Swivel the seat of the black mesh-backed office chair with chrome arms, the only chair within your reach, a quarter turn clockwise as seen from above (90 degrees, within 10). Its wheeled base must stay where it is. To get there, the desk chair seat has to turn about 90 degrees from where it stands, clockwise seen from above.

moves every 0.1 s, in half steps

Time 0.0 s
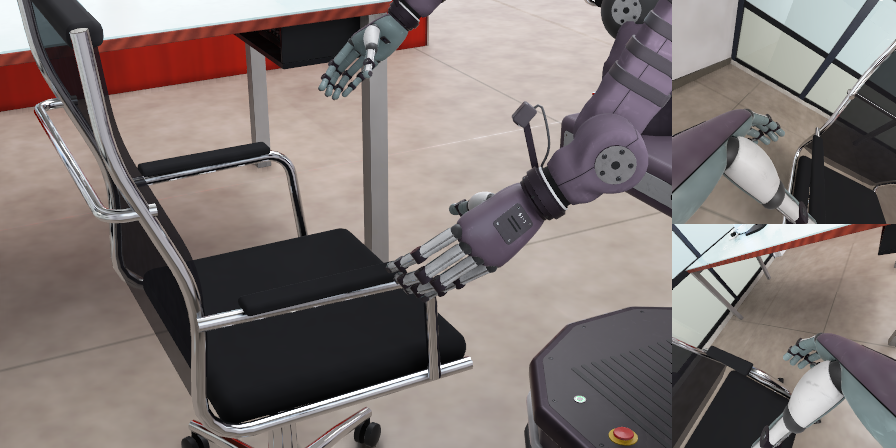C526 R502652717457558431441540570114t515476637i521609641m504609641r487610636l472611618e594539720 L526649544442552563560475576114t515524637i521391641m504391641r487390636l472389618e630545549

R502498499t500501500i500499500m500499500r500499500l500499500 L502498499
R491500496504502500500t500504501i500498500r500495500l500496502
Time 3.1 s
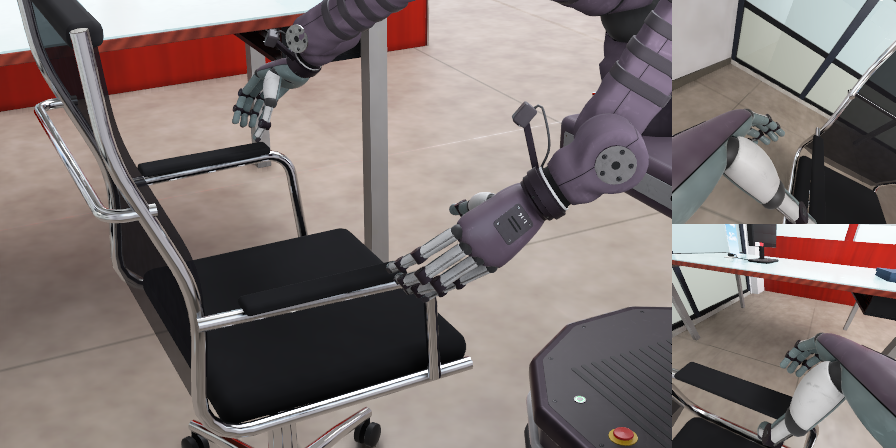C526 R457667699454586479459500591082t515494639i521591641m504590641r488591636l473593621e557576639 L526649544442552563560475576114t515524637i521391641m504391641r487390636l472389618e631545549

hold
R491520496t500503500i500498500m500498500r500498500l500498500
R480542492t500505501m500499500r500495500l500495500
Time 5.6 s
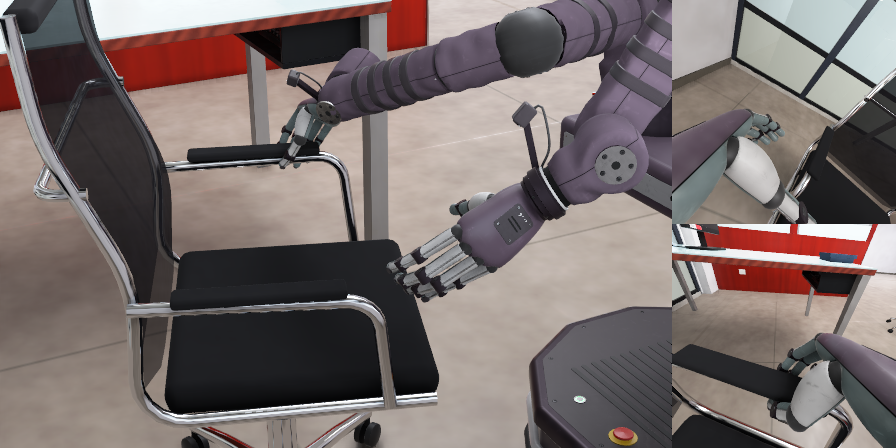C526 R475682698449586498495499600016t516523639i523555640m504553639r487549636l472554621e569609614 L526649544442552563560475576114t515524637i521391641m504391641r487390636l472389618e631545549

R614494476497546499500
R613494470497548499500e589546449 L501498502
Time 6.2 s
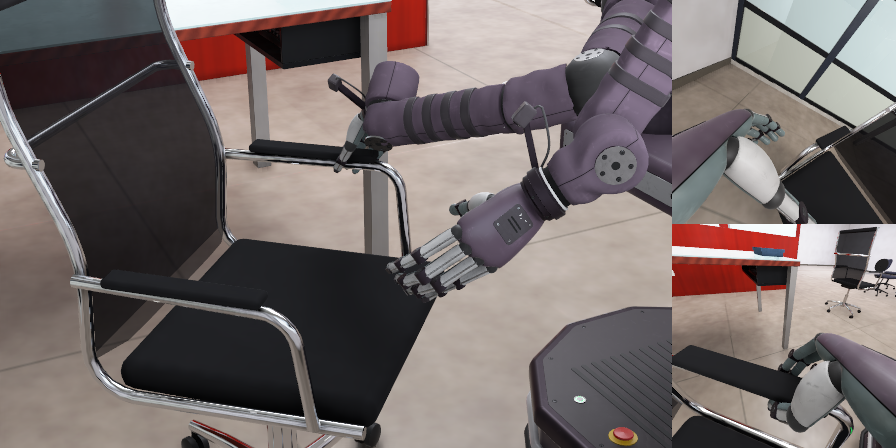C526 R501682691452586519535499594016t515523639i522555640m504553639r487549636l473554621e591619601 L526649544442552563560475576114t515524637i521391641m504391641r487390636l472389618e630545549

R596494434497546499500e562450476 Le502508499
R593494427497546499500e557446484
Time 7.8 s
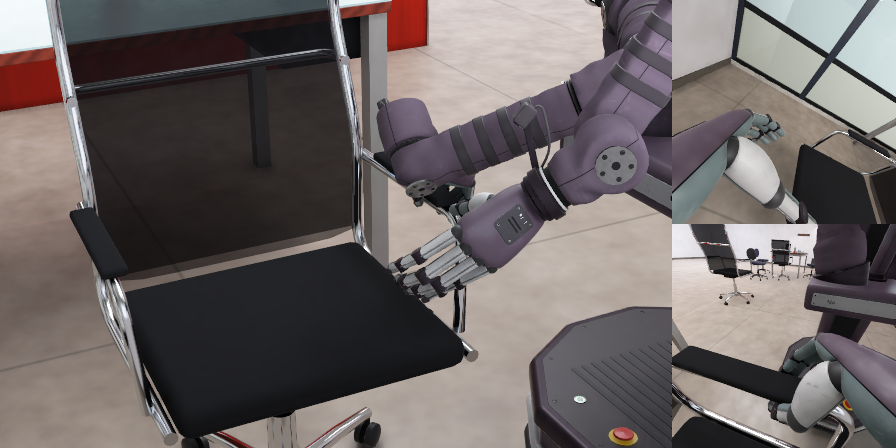C526 R535682650480586548592499540015t514522639i520553640m504552639r488549636l473553620e608611596 L526650544442552563560475576114t515524637i521391641m504391641r487390636l472389618e631545549

hold
hold
Rt504530491i499483493
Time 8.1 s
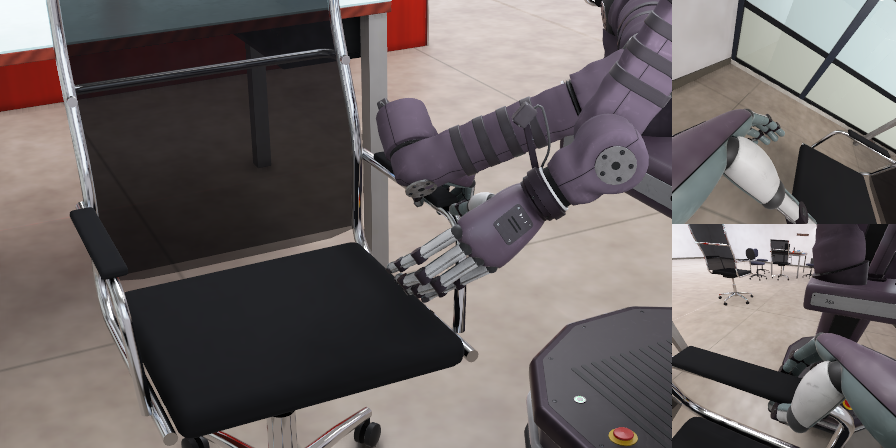C526 R535682649481585548592499540015t514522639i520553640m504552639r488549636l473553620e607611596 L526649544442552563560475576114t515524637i521391641m504391641r487390636l472389618e631545549

Re503478501
Re493464504
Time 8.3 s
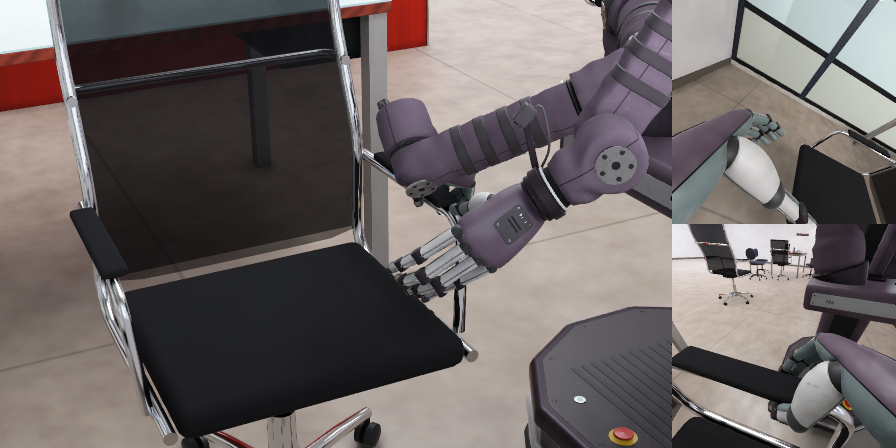C526 R536682649480585548592499539016t514522639i521553640m504552639r488549636l473553620e607611596 L526649544442552563560475576114t515524637i521391641m504391641r487390636l472389618e631545549

Re489452506
R504492498t502516497i499491497m500496498l500499500
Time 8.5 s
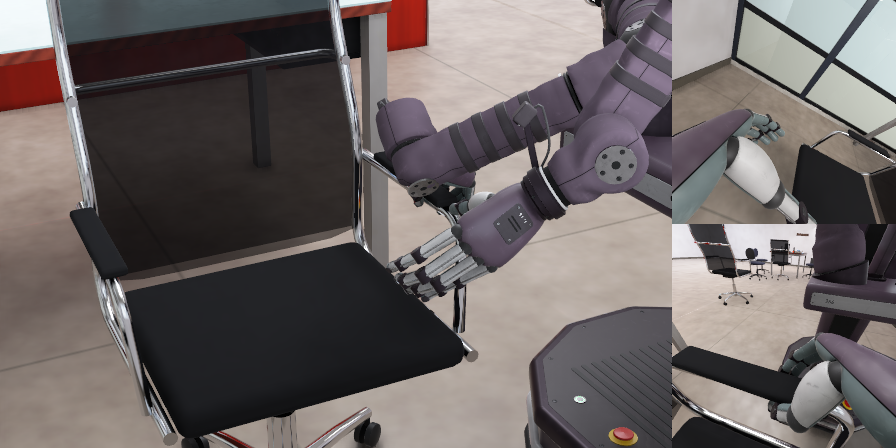C526 R536682649481586548592499539016t514522639i521553641m504552639r488549636l473553620e606608597 L526649544442552563560475576114t515524637i521391641m504391641r487390636l472389618e631545549

Rt500501500i500499500m500499500l500499500
R504488498t500498500i500502500m500502500r500502500l500502500
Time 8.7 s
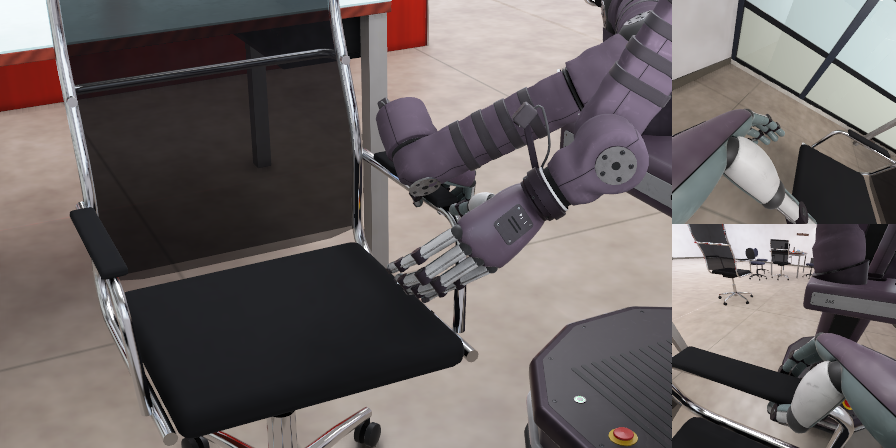C526 R536682649480586548592499539019t514519639i521554641m504552639r488549636l473553621e606605597 L526649544442552563560475576114t515524637i521391641m504391641r487390636l472389618e630545549

R503486496t500497500i500504500m500504500r500505500l500503499
R501478497t501493499i500515499m500510499r500513500l500513500 L501498502
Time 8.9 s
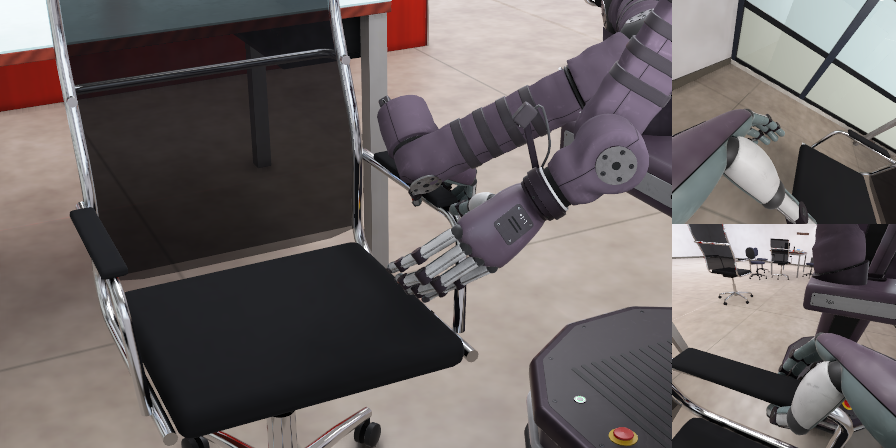C526 R536681649480586548592499540026t513515640i521557641m504555639r488553636l473556620e606605597 L526649544442552563560475576114t515524637i521391641m504391641r487390636l472389618e630545549

R502464495t502481500i500526499m500519501r500525500l500527500
R504446498498498501500t502469499i499535498m500532502r500537500l500530502e516476501
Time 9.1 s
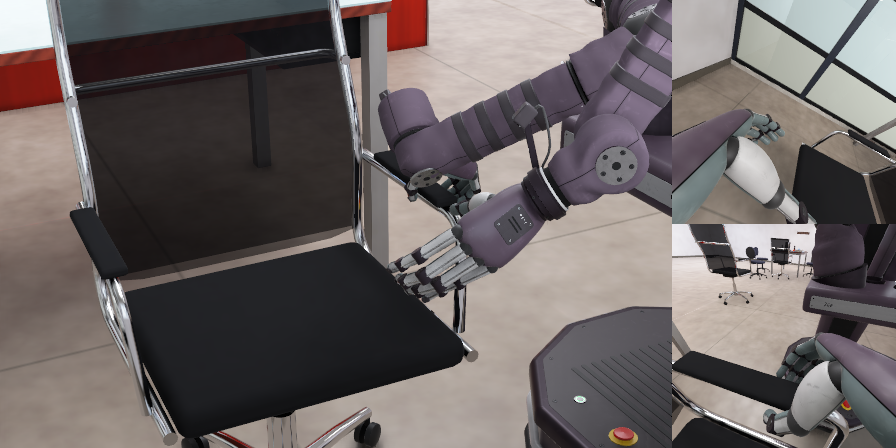C526 R536678649480586547592500540054t515503640i521576640m504569640r487570637l473575621e607603597 L526649544442552563560475576114t515524637i521391641m504391641r487390636l472389618e630545549

R506426499498496501500t501469499i500534499m500535502r500532501l500534500e523468501
R510412506500488500500t500486499i500519500m500524500l500523499
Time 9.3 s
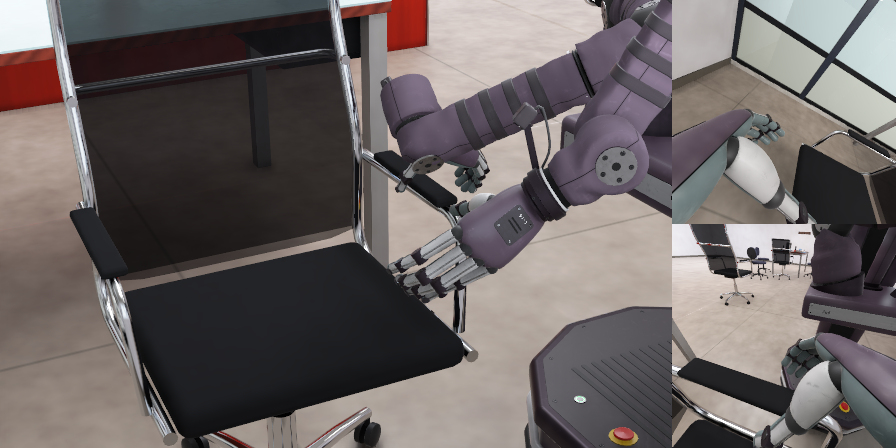C526 R536672649479586547591500541100t515481639i521599640m504593641r487593637l472597622e609601597 L526650544442552563560475576114t515524637i521391641m504391641r487390636l472389618e630545549

R515406510500476500500t500498500i501506501m500512499r500512499
R520410521500466500500t500503501
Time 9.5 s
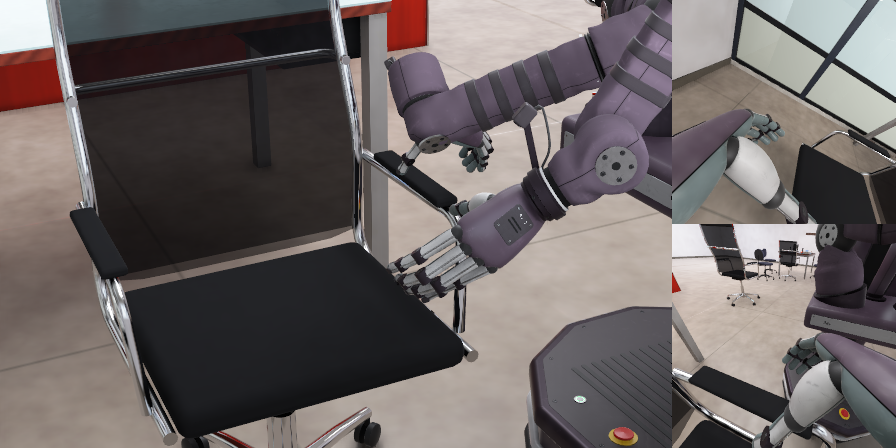C526 R538664649476586545588500547103t515482639i521601641m504599641r487599637l473604621e613597597 L526650544442552563560475576114t515524637i521391641m504391641r487390636l472389618e631545549

R526414532500460500500
R529422542500462500500
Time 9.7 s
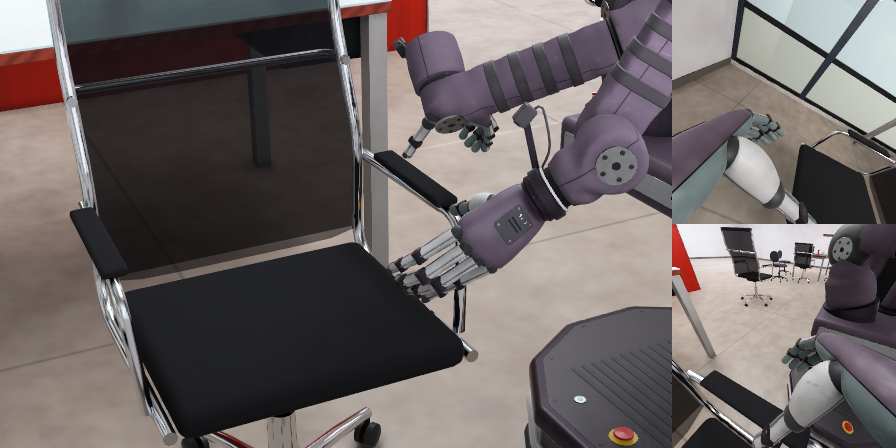C526 R539657652471586542582500557102t515483640i521601641m504600640r487601636l473604621e620593598 L526650544442552563560475576114t515524637i521391641m504391641r487390636l472389618e631545549

R531434547500464500500e577440518
R529448546502468499500e562434524
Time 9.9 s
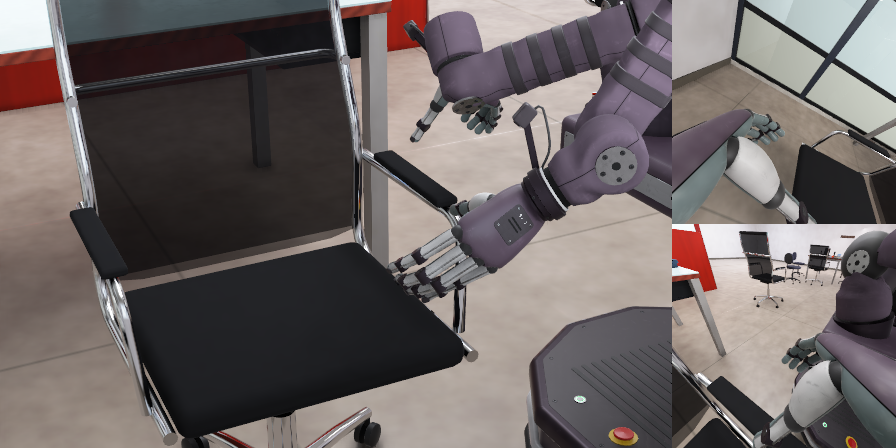C526 R541652655467586538576500565102t515483640i521601641m504600640r487601636l473604621e627589599 L526650544442552563560475576114t515524637i521391641m504391641r487390636l472389618e631545549

R524462542502474499500e549438524
R517476532502482499500e533458519
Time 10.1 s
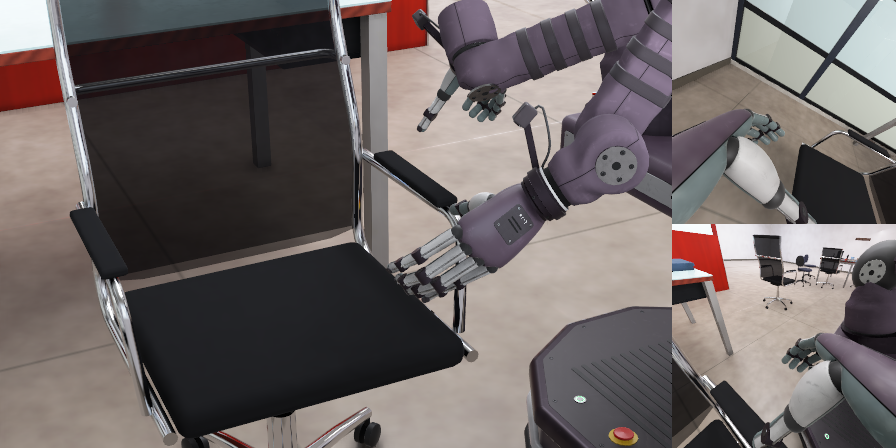C526 R543649659464586536570500571102t515483640i521601641m504600640r487601636l473604621e631583601 L526649544442552563560475576114t515524637i521391641m504391641r487390636l472389618e630545549

hold
hold
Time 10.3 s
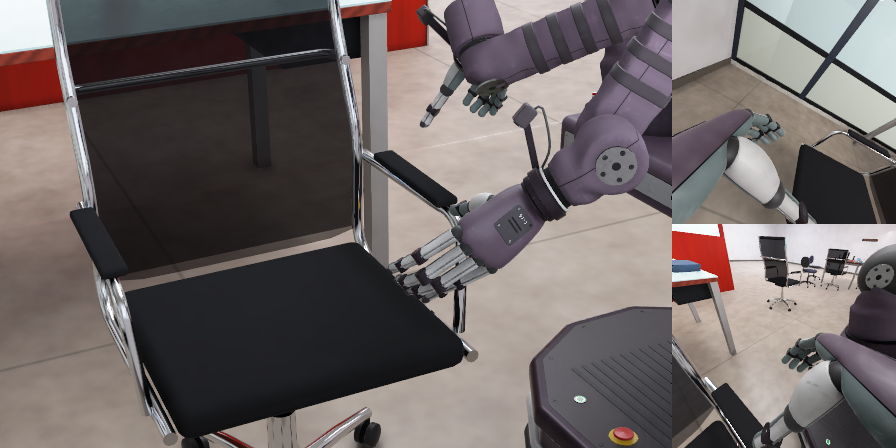C526 R544648660463586535569500573102t515483640i521601641m504600640r487601636l473604621e633580602 L526650544442552563560475576114t515524637i521391641m504391641r487390636l472389618e630545549

hold
R501498502
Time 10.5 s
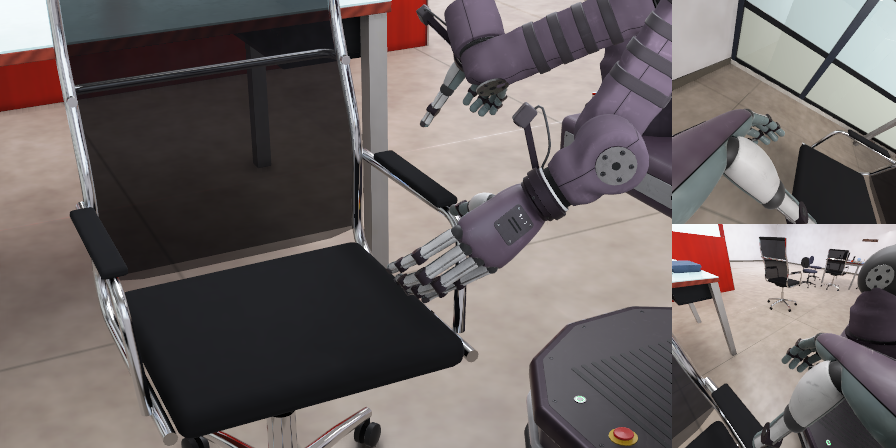C526 R544648660463586535569499573102t515483640i521601641m504600640r487601636l473604621e633580602 L526650544442552563560475576114t515524637i521391641m504391641r487390636l472389618e631545549

hold
hold
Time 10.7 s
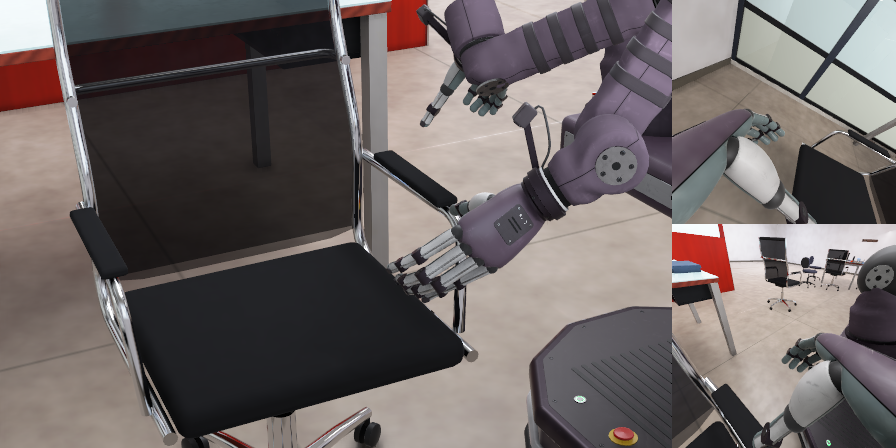C526 R544648660463586535569499573102t515483640i521601641m504600640r487601636l473604621e633580602 L526650544442552563560475576114t515524637i521391641m504391641r487390636l472389618e631545549

hold
R499498503
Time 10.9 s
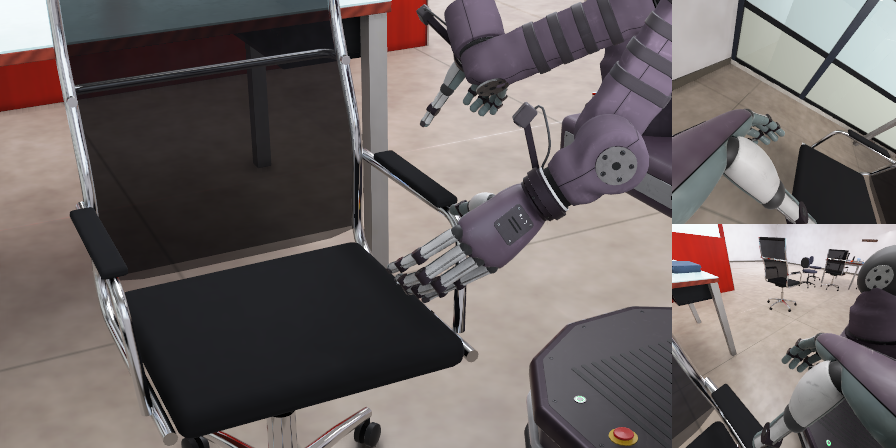C526 R544648660463586535569499573102t515483640i521601641m504600640r487601636l473604621e633580602 L526650544442552563560475576114t515524637i521391641m504391641r487390636l472389618e631545549

hold
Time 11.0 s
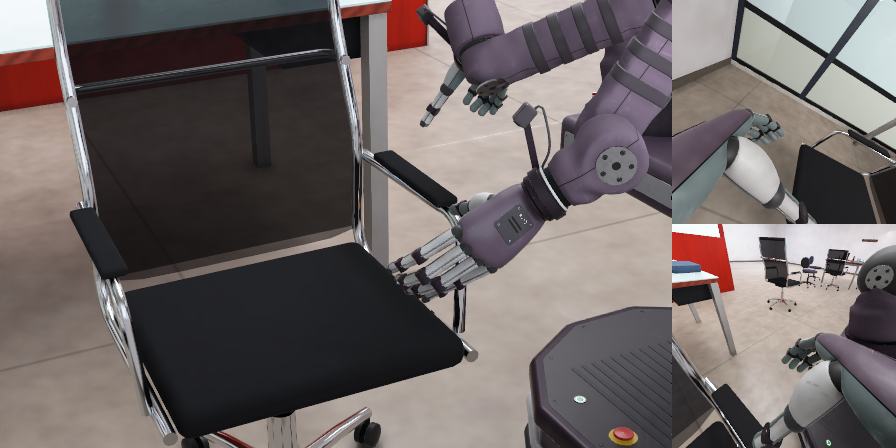C526 R544648660463586535569499573102t515483640i521601641m504600640r487601636l473604621e633580602 L526650544442552563560475576114t515524637i521391641m504391641r487390636l472389618e631545549

hold
hold
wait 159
done
